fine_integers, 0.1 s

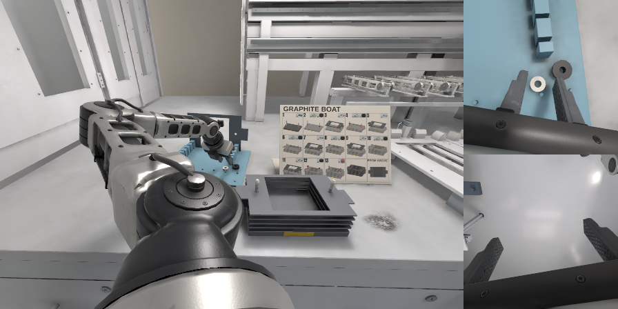R 160 -554 1023, 0 0 -100, 0 100 0, 110. L 188 744 880, 35 38 -85, 74 -68 0, 35. Base. Head 77 28. Camera 61 89 1261, 20 86 -47, 97 -23 0
16002,-55407,102312,-1,-31415,-3,11000,18755,74427,88025,-25935,-11377,-7297,3537,0,0,0,13404,4857

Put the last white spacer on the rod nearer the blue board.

16012,-55401,102316,-3,-31414,2,11000,18757,74427,87226,-25934,-11377,-7274,3537,-7,2,1,13381,4858
